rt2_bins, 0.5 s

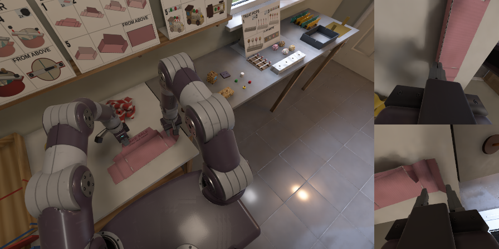R 436 -202 78, 0 0 -100, -3 -100 0, 46. L 491 35 89, -14 -2 -99, -98 -15 14, 1. Base. Camera 2 -36 867, 46 -27 -84, -51 -86 0

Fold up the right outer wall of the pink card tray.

0 135 67 99 129 128 128 130 128 127 128 128 128 128 255 128 128 128
